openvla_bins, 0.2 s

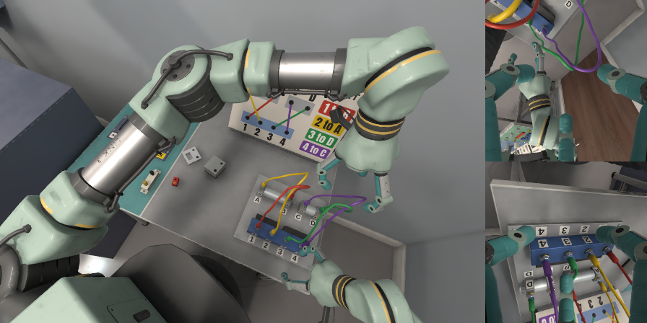R 155 295 589, -35 20 92, -63 -77 -7, 75, tips 0 -46 147, 39 23 147, -39 23 147. L 220 50 438, 14 67 73, 67 -61 43, 77, tips 0 47 146, 40 -23 146, -41 -23 146. Base. Camera 765, 9 -47 -88

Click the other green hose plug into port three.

144 133 116 128 128 128 159 128 128 128 128 128 128 128 128 128 112 117 122 135 122 132 159 128 128 128 128 128 128 128 128 128 128 128 128
